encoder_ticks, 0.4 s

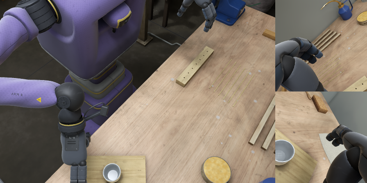R joints 123 75 -112 110 59 -86 87, 516 -480 103, 1 0 -100, 63 -78 0, 83, tips 17 -31 90, 26 113 92, 7 113 92. L joints 122 17 -80 96 77 -97 77, 518 30 273, 0 0 -100, -100 0 0, 83, tips 17 11 104, 26 -92 107, 7 -92 107. Torso joints 278. Camera 747 -543 729, -35 44 -82, 78 63 1
3446,2901,773,3298,2720,1074,3034,83,17,-31,90,26,113,92,7,113,92,3433,2246,1135,3144,2926,946,2924,83,17,11,104,26,-92,107,7,-92,107,278

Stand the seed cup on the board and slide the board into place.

3465,2908,793,3315,2738,1037,3022,83,17,-31,90,26,112,93,7,112,93,3433,2246,1135,3144,2926,947,2924,83,17,11,104,26,-92,107,7,-92,107,278
